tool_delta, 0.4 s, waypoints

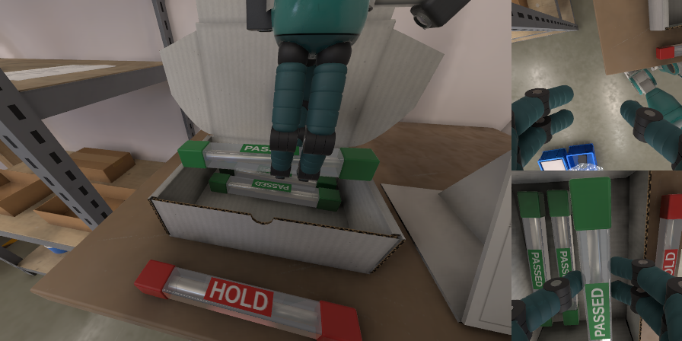R 39 96 149, 0 100 -3, -19 -3 -98, 18, tips 0 -18 145, 12 17 146, -12 17 146. L -242 -27 108, 0 100 0, 91 0 -42, 39, tips 0 29 146, 12 -27 147, -12 -27 147. Base. Head -10 37. Camera 204, 0 61 79, 100 0 0

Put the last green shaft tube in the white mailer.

R499496523497500500485t500520491i500484494m500483493 L500500500500500500501t500500500i500500500m500500500 B500500500 E499500
